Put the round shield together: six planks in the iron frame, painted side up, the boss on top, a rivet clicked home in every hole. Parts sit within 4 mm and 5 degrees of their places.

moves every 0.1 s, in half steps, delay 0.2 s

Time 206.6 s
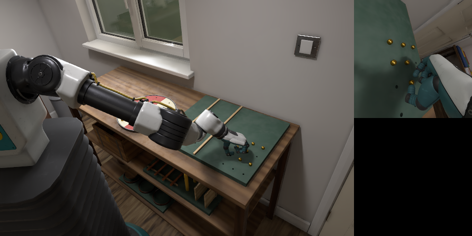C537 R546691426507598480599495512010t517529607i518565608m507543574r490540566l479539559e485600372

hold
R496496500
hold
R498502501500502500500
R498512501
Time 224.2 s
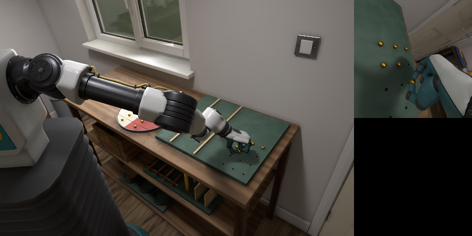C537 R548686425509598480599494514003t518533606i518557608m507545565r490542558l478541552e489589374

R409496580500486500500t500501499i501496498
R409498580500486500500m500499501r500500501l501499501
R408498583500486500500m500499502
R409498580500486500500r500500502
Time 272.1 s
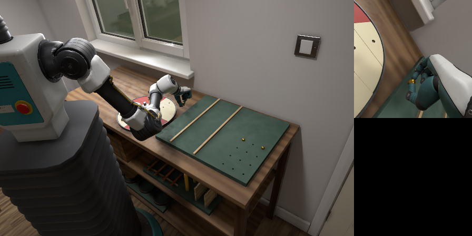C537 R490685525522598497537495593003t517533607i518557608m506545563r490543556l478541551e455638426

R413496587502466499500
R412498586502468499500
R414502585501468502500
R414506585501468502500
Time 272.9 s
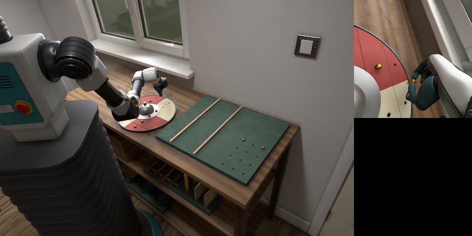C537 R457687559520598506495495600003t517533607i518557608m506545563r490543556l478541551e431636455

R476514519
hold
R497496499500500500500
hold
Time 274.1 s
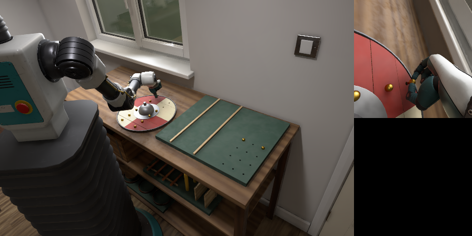C537 R449695568519597512482492598003t517533607i518557608m506545563r490543556l478541551e427632464

R498512496
R498512496
R499512498
R499510498
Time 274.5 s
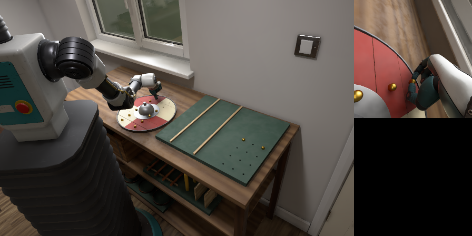C537 R449698568519597512482492598003t517533607i518557608m506545563r490543556l478541551e426631465

hold
R499500498
R499492498
R499490498
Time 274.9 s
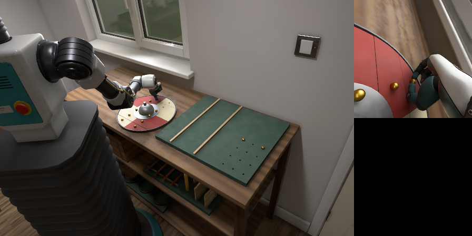C537 R449699568519597512482491598003t517533606i518557608m506545563r490543556l478541551e426630466

hold
hold
hold
hold
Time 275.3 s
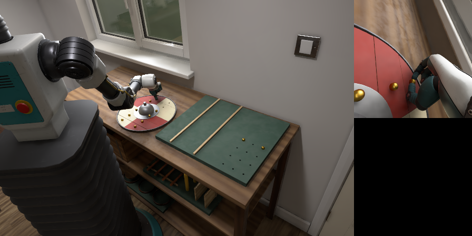C537 R449699568519598511482492598003t518533607i518557608m506545563r490543556l478541551e426631465

Rt500503498i501496498
Rt500499500i500499500
R497490499t500497501i500502500
R497486499500502500500t500496500i500504499
R499476498t500495499i499508499m500499503r500499502l500499502
R500466496t500499499i499506500m500499506r500496504l500499504
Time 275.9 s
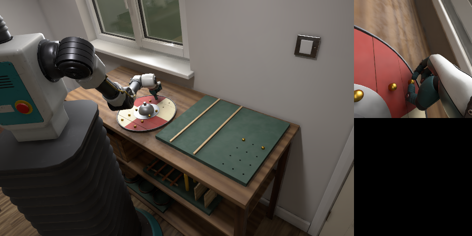C537 R449697568519597512483491598006t518531607i518558608m506545563r490543556l478541551e426631465

R510460485500502500500m500500506r500499504l500499503
R524464469500506500500m500500506r500499503l501498503
R544470451500512500500m500500505r500501504l501498503
R559476437500518500500m500500504l501499503
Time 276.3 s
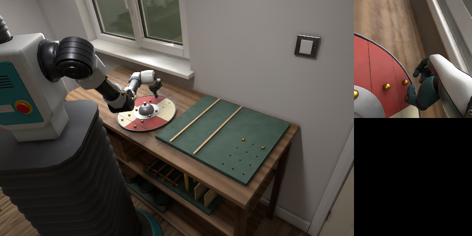C537 R450692567519597511484492598011t518529606i517565608m506544569r490541560l478540555e427633463

R570484424500520500500r500501503
R580488416500522500500r500500502l500500502
R584492412497524499500
R583494413498524501500m500500501r500499501
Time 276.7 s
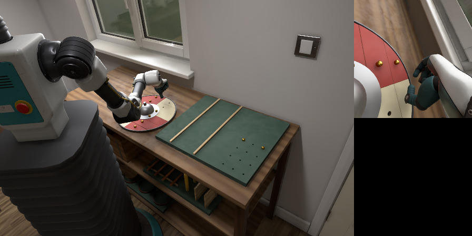C537 R462688554520597509495491600010t518529606i517565608m506544574r490542564l479539558e434638451

R583496413498524501500r500499501
R583498413500524500500
R584498412499524498500l501501500
R583498413499524498500
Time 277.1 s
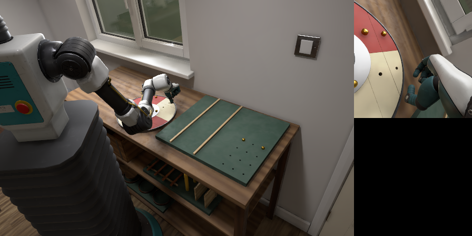C537 R479688538521598505512492599010t518529606i517565608m506544574r490541565l478538559e446640435

R585496414497524499500
R584496415498524501500
R584496415500522500500
R583498413500524500500
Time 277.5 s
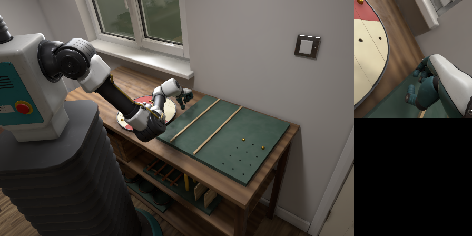C537 R496688521522598501527493596010t518529606i517565608m506544574r490540566l479539559e460636420

R584498412497524499500
R584498415497524499500
R584498415499524498500
R584496415500524500500
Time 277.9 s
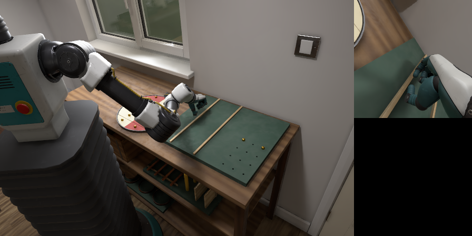C537 R512688504521598497542493591010t518529606i517565608m506544574r490540566l479539559e475624407

R584496412498524501500
R585496414498524501500
R584498415500524500500
R584496415500524500500
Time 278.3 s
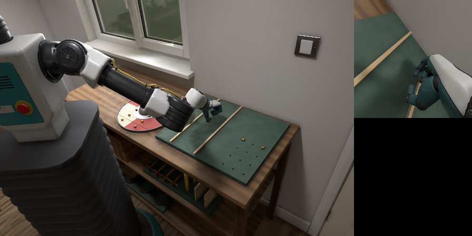C537 R529688487521598494556494583010t518529606i517565608m506544574r490540566l479539559e487608400

R583496413498524501500
R584494415498524501500
R584494412500524500500
R584494412499524498500
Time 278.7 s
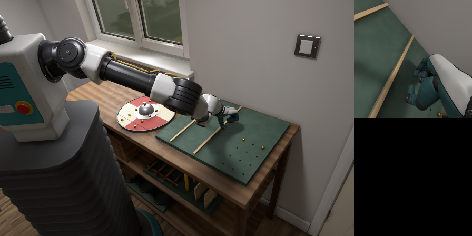C537 R545688470519598490568494573010t518529606i517565608m506544574r490540566l479539559e494593398

R583496413499524498500
R581498414498524501500
R575502419500522500500
R566504428500520500500
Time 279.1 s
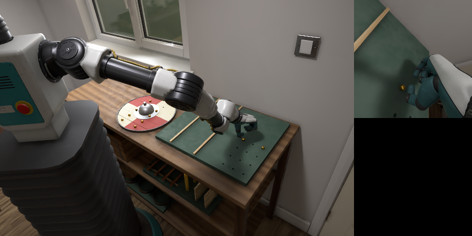C537 R562688454517598487579494562010t518529606i517565608m506544574r490540566l479539559e496589398

R551506443499516498500
R535506459499512498500
R517504477
hold
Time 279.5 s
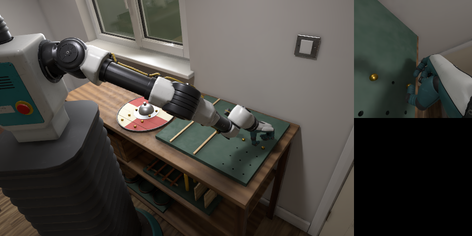C537 R574690442515598486585495552010t518529606i517565608m506544574r490540566l479539559e493596397

hold
hold
hold
hold
hold
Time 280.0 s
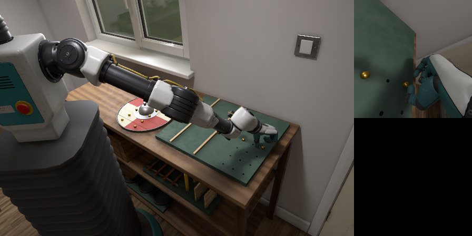C537 R577691439515598485586494550010t518529606i517565608m506544574r490540566l479539559e491599398

R491492500
hold
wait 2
R496504500498502501500
R496514500
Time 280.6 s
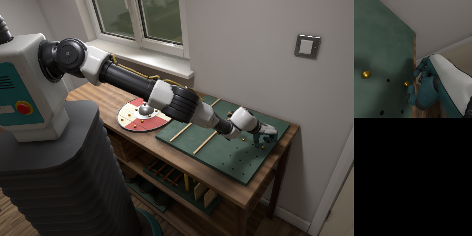C537 R577691439515598485586494550010t518529606i517565608m506544574r490540566l479539559e491599398

R493520499
R493520499
R493516499
R494510501
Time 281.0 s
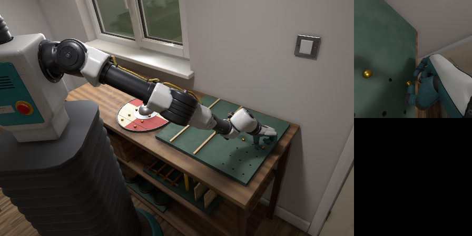C537 R577694438514598484587495549010t518529606i517565608m506544574r490540566l479539559e490603400

hold
hold
hold
Rt500505500i501495500
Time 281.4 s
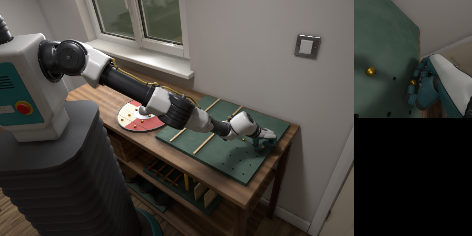C537 R577697438514598484587495549010t518529606i517565608m506544574r490540566l479539559e488607402

hold
Ri501495500
Rt500497500i500495500
Ri500495500
Ri500495500
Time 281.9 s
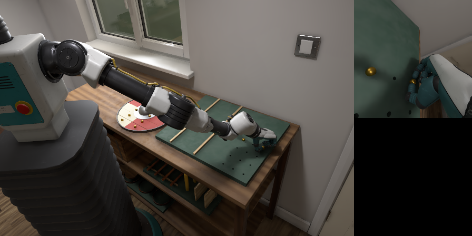C537 R577697438514598484587495549005t517532606i518561608m506544574r490540566l479539559e488608402

Rt500502499i500499499m500500499
Rt501506498i501498498m500500497r500500498l500500498
Rt501508497i501496497r500500497
Rt500504499i500497498m500500497r500500497l501500497
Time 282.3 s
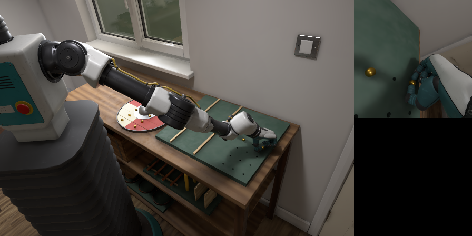C537 R577697439514598484587495549005t517530606i519556608m507544574r490540566l479539559e488608402

R494490501t500501499i500498498m500500497r500500497
R496484500t500500499m500500497r500500497l500500498
R496474500m500500497r500500497l500500498
R496466500i501498499m500500497r500501498l500501498
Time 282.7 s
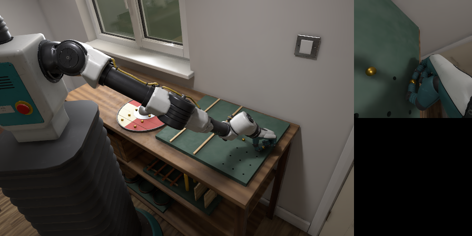C537 R577697438514598484587495549003t518533606i518557608m507544570r490540562l479539556e488607402

R489460508500498500500
R481458524500496500500t499502500i500497500l500501499
R467460545500492500500
R453466566500488500500t500501499i500497499r499501499
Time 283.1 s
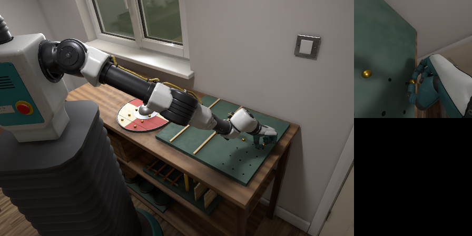C537 R577692439515598484587495549003t518532606i519557607m507544566r490541559l479540554e491601399

R444474582500484500500i501496498
R434480594500482500500t501502499
R430486598500482500500t500501499m500501499l500500499
R428490599500480500500
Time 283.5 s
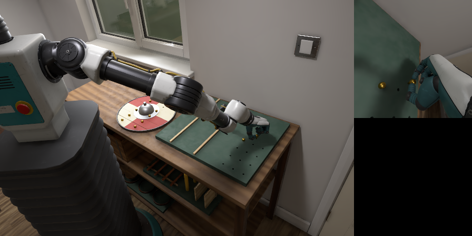C537 R570687450516598485583495556003t518533606i518557608m507544566r490542559l479541553e495591399

R426494596501480502500
R426496594501480502500l501500501
R422496596500480500500
R420496597500480500500
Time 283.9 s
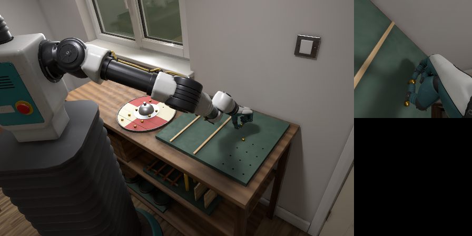C537 R557686469518598488575495566003t518532606i519557608m507545565r490542558l478541553e494594401

R421496594500480500500
R420496592500480500500
R418496589500480500500
R416496588500480500500
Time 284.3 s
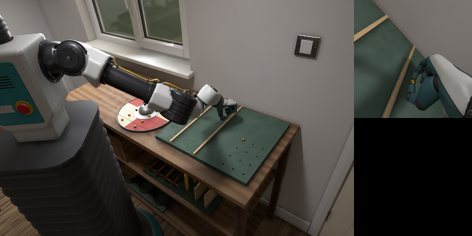C537 R542686487519598490566495575003t518532606i519557608m507545565r490542559l479541553e489607405

R413496587500480500500
R412498586502480499500
R409498585502480499500
R410498582500480500500
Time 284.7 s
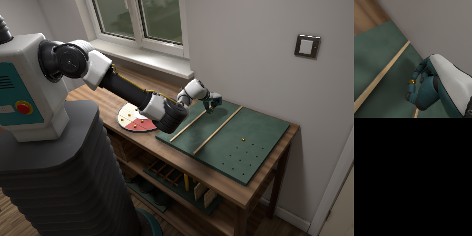C537 R529685502520598492557495582003t518532606i519557608m507545565r490542559l479541553e479620413

R409496580500482500500
R405496578500482500500
R404498576500480500500
R404498574500480500500
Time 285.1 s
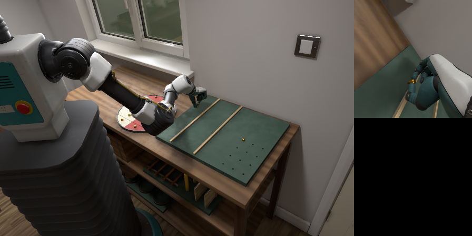C537 R510685520521598495544495590003t518532606i519557608m507545565r490542559l479541553e467631424

R403500572500480500500
R400504572501480502500
R403510565501482502500
R411514559502484499500
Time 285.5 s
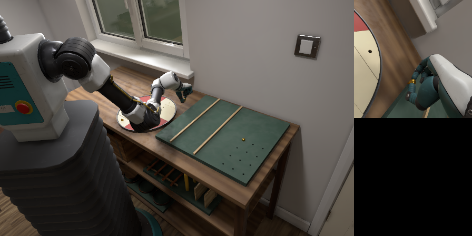C537 R491686535521598498532495595003t518532606i519557608m507545565r490542559l479541553e452637436

R423518548502486499500
R440524536500488500500
R461520521500492500500
R481510508
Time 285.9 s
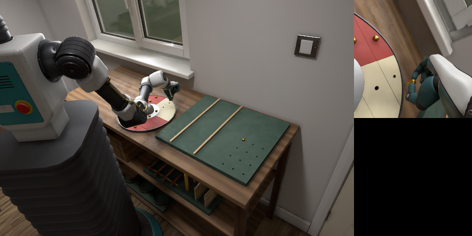C537 R474689547522598500521495598003t518532606i519557608m507545565r490542559l479541553e439639446

hold
R499496498
hold
hold
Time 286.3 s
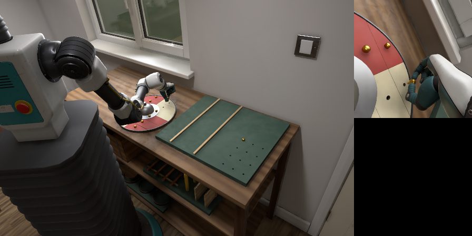C537 R469692550522598501518495598003t518532606i519557608m507545565r490542559l479541553e435639449

hold
R501498497
R503498496
R503498496
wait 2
